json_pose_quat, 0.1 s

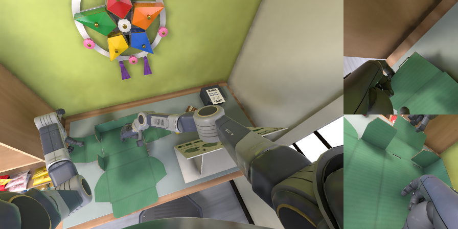R 449 179 866, 0 1 -100, 11 99 1, 49, tips 16 3 124, 15 91 126, 6 44 74, -10 40 66, -21 39 59. L 412 436 902, -7 -46 -88, 16 -88 45, 32, tips 16 -16 107, 15 -84 110, 6 -43 73, -10 -40 66, -21 -39 59. Base. Head -6 57. Camera 97 -7 1638, 54 -5 -84, -10 -99 0
{"right": {"position": [0.449, 0.179, 0.866], "rotation": [0.000, 0.055, 0.998, 0.003], "gripper": 0.049, "thumb": [0.016, 0.003, 0.124], "index": [0.015, 0.091, 0.126], "middle": [0.006, 0.044, 0.074], "ring": [-0.010, 0.040, 0.066], "little": [-0.021, 0.039, 0.059]}, "left": {"position": [0.412, 0.436, 0.902], "rotation": [0.236, 0.968, 0.070, -0.052], "gripper": 0.032, "thumb": [0.016, -0.016, 0.107], "index": [0.015, -0.084, 0.110], "middle": [0.006, -0.043, 0.073], "ring": [-0.010, -0.040, 0.066], "little": [-0.021, -0.039, 0.059]}, "base": [0.000, 0.000, 0.000], "head": [-0.100, 0.999]}

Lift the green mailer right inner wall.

{"right": {"position": [0.445, 0.175, 0.847], "rotation": [0.000, 0.056, 0.998, -0.004], "gripper": 0.047, "thumb": [0.019, 0.006, 0.125], "index": [0.014, 0.093, 0.126]}, "left": {"position": [0.416, 0.424, 0.904], "rotation": [0.194, 0.977, 0.081, -0.047], "gripper": 0.017, "thumb": [0.017, -0.026, 0.106], "index": [0.017, -0.068, 0.106], "middle": [0.007, -0.043, 0.070], "ring": [-0.010, -0.040, 0.063], "little": [-0.020, -0.039, 0.056]}}
